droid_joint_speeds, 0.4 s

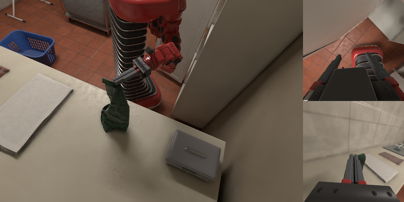R joints 95 25 19 20 -32 -29 -161, -371 -637 1247, -97 -22 -13, -22 97 0, 2. L joints -6 4 -34 36 -88 -39 -50, 407 169 697, 0 0 -100, 0 -100 0, 80. Torso joints 566. Camera -451 -1032 1750, 29 45 -84, 92 -38 12

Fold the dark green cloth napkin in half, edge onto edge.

[-0.20, -0.09, 0.01, 0.09, -0.11, -0.09, 0.07, 0.96, 0.00, 0.00, 0.00, 0.00, 0.00, 0.00, 0.00, 0.00, 0.000]
